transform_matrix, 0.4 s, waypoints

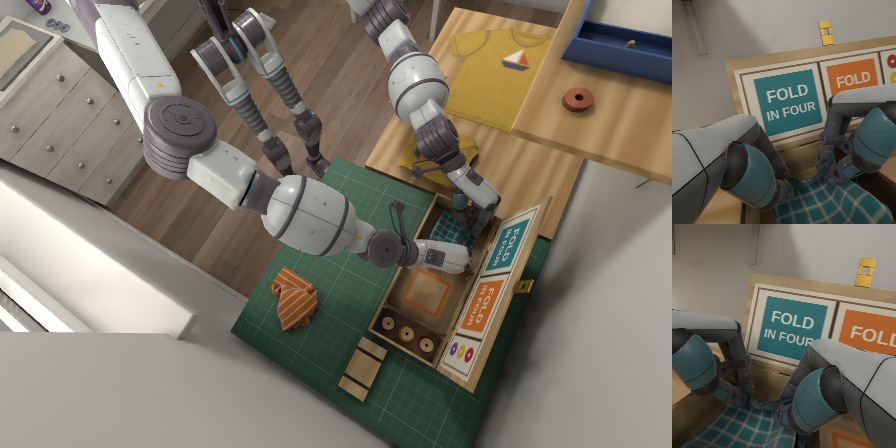R 947 34 842, 9 49 -87, 89 35 29, 0, tips 20 46 154, 25 65 155, 8 56 79. L 922 106 841, 40 -30 -87, -89 -33 -30, 0, tips 21 -49 154, 25 -67 155, 9 -56 79. Base. Camera 990 -231 1666, -36 9 -93, 63 76 -17
right matrix: -0.443 0.892 0.089 0.947 0.798 0.347 0.493 0.034 0.409 0.290 -0.865 0.842; gripper: 0.000; thumb: 0.020 0.046 0.154; index: 0.025 0.065 0.155; middle: 0.008 0.056 0.079
left matrix: 0.202 -0.895 0.398 0.922 -0.894 -0.334 -0.298 0.106 0.400 -0.295 -0.868 0.841; gripper: 0.000; thumb: 0.021 -0.049 0.154; index: 0.025 -0.067 0.155; middle: 0.009 -0.056 0.079
base: 0.000 0.000 0.000

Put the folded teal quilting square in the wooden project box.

right matrix: -0.445 0.890 0.102 0.948 0.797 0.341 0.499 0.034 0.409 0.303 -0.861 0.839; gripper: 0.001; thumb: 0.023 0.065 0.148; index: 0.028 0.049 0.150
left matrix: 0.199 -0.891 0.408 0.923 -0.894 -0.335 -0.297 0.105 0.401 -0.306 -0.863 0.838; gripper: 0.001; thumb: 0.023 -0.065 0.148; index: 0.028 -0.051 0.149; middle: 0.009 -0.055 0.079
